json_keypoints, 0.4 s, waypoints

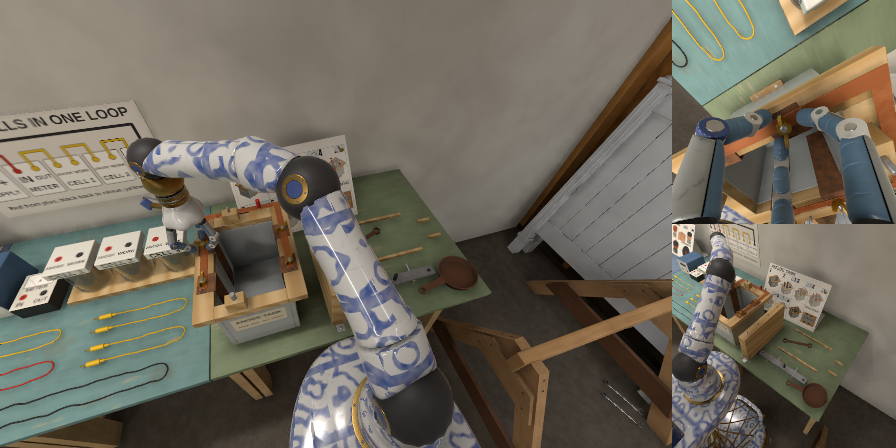R 527 332 227, 0 0 -100, 50 -87 0, 31, tips 0 -23 146, 21 12 146, -22 9 146. Base. Camera 16 129 774, 64 -19 -74, -29 -96 0
{"arm": {"points": [526.8, 332.0, 347.1, 513.8, 353.8, 227.1, 539.3, 309.5, 227.1], "thumb": [0.0, -23.4, 146.3], "index": [20.7, 11.9, 146.4], "middle": [-21.7, 8.6, 145.5]}, "base": [0.0, 0.0, 0.000]}

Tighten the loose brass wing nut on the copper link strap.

{"arm": {"points": [526.4, 331.2, 347.0, 493.8, 333.6, 226.9, 559.4, 328.2, 227.0], "thumb": [0.0, -28.9, 146.2], "index": [26.4, 15.2, 146.5], "middle": [-26.5, 16.2, 146.7]}, "base": [-0.1, 0.3, 0.000]}
